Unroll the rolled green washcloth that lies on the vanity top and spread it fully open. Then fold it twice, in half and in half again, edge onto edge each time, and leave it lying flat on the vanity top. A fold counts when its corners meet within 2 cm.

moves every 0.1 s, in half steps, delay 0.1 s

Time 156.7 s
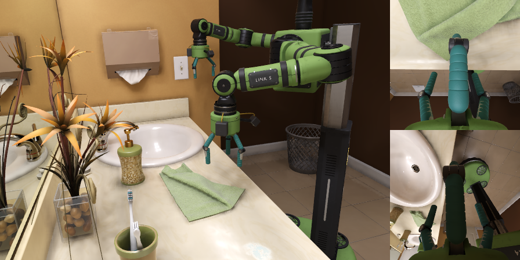C519 R506557612500600500549500587102e563516650 L520595455499600500430499572092e589527448

hold
hold
L512522498498510500476
L525546493494520501460
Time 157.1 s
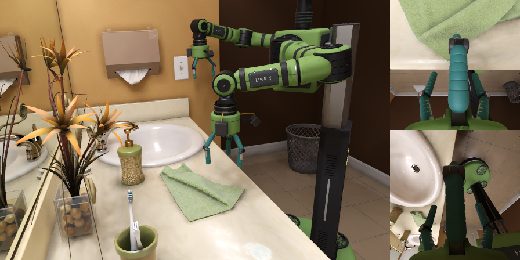C519 R506557612500600500549500587102e563516650 L520596455500600500431500572092e589527448

L535566492492528501460e529510505
L539572493492530503460
L533570494494526503479
L526568497496520503500
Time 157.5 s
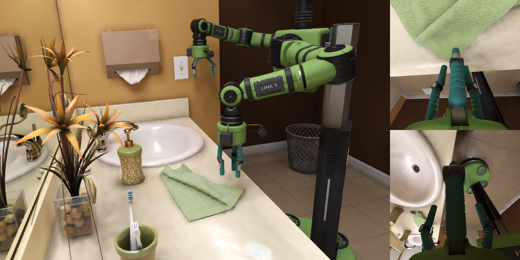C519 R506557612500600500549500587102e563516650 L525606454498600496442502582037e593529449

L514564498
L506558499498506500492
L502542500
L502524500500498500492e498512500
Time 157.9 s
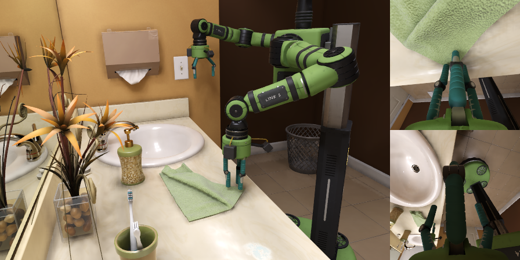C519 R506557612500600500549500587102e563516650 L527615453498600495447503585029e592530449

hold
L502504500500494500490
L500506500
L500506500500494500494
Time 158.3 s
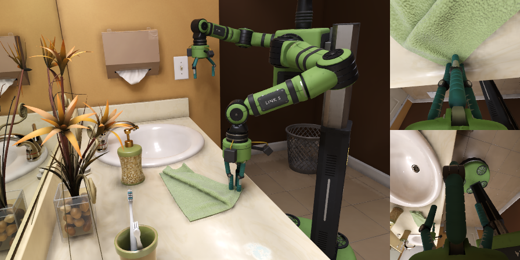C519 R506557612500600500549500587102e563516650 L527616453497600495445503583013e592531449

hold
L500506500502494500500
hold
L500508500502494500500
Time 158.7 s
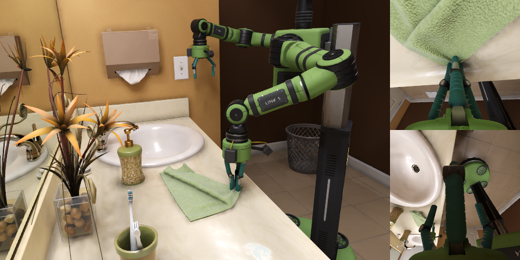C519 R506557613500600500549500587102e563516650 L527616453497600495443502582008e592532449

hold
L500508500500496500500
L500506500500496500500
hold
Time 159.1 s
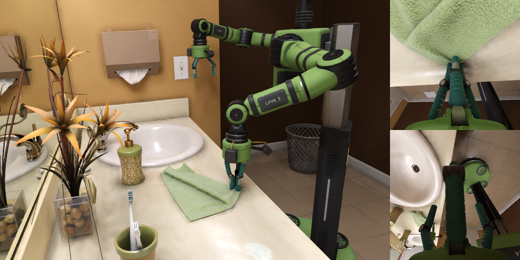C519 R506557613500600500549500587102e563516650 L527616453497600495441502581008e592532449

hold
hold
L490474488506514497500
L475442472509530494500e487482496
L457414453509544492500e475478494
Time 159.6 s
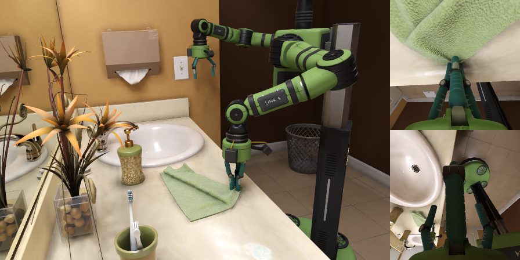C519 R506557612500600500549500587102e563516650 L526615453497600496443502582008e592530449

L443406441507550495500
L435420432504552497500
L428440428502552500500
L425468424500552500500
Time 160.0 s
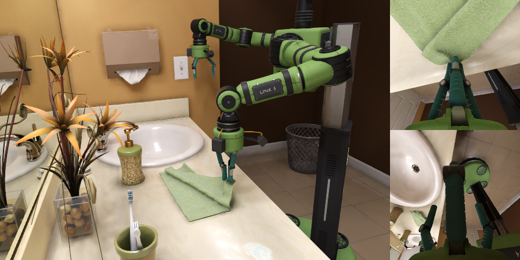C519 R506557612500600500549500587102e563515650 L518602444500600500466500594008e585528448

L423490422500552500500
L423518420500554500500e403514503
L425536424500552500500e402518510
L445534443498538500495e424518510
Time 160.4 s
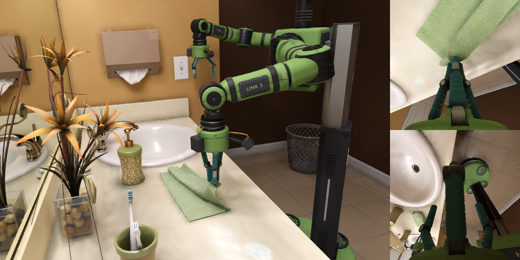C519 R506557612500600500549500587102e563516650 L506600432500600501493499600008e571529448

L467522465
hold
hold
hold
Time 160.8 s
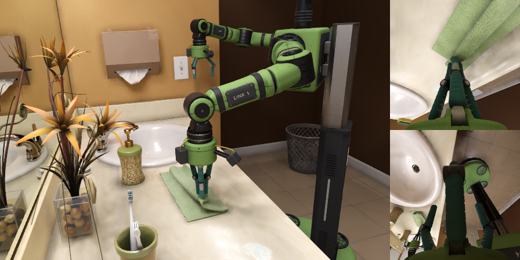C519 R506557612500600500549500587102e563516650 L501604426500600501506499600006e565530448

hold
hold
hold
hold
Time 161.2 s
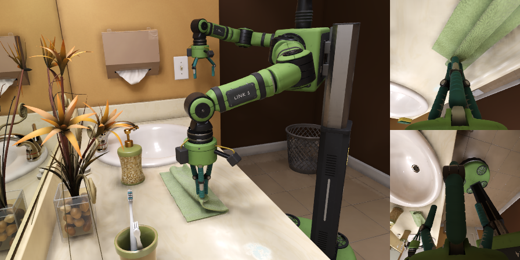C519 R506557612500600500549500587102e563516650 L501604426500600500506500600006e565530448

hold
L497520492500506500500
L492540487500512500500
L491556483500514500500
L491558483500514500511
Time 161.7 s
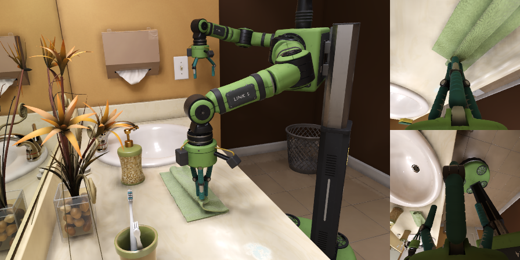C519 R506557612500600500549500587102e563516650 L500607425500600500509500600006e562531449

L494540489
L497520494500506500523
L500502498
L500490500500502500517
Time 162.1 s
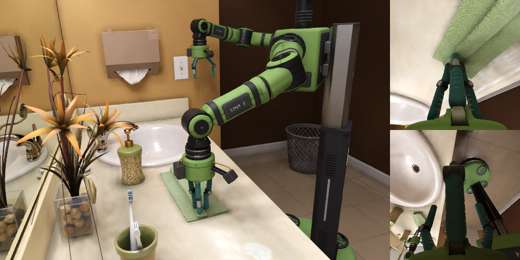C519 R506557612500600500549500587102e563516650 L499613423500600500514499599033e559532450

L501460506500500500500
L502432514500496500503
L504426522498484500500
L506440531498470500503
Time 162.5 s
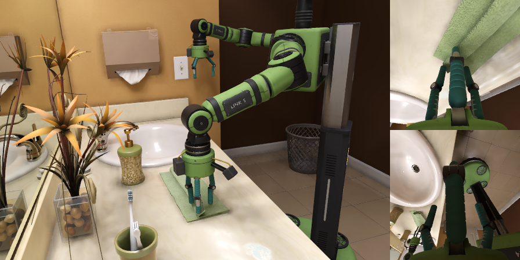C519 R506557612500600500549500587102e563516650 L500608424500600501514499599046e563530449

L507462539500458500500
L506476546500454500500
L505484550502452500500
L506484554500452500504e520502496
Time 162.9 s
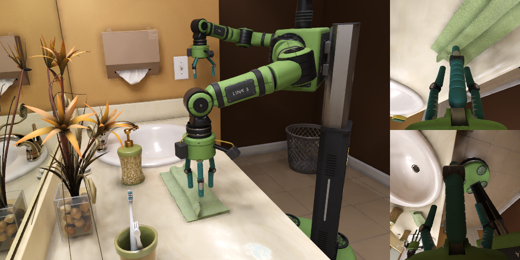C519 R506557612500600500549500587102e563516650 L500601430500600500493500600049e567528448

L508484553500452500500
L506482556500452500503
L508484553500452500500
L508486555502452500500
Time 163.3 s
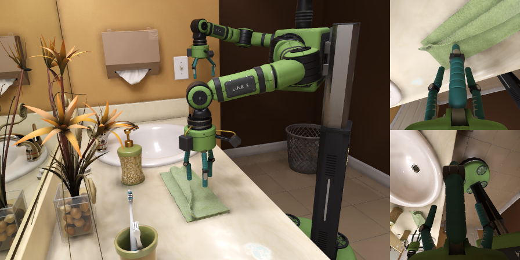C519 R506557612500600500549500587102e563516650 L501598438500600499468500595056e570528448

L508486553502452500500
L508484555502452500504
L508484553502452500500
L507484552500454500500
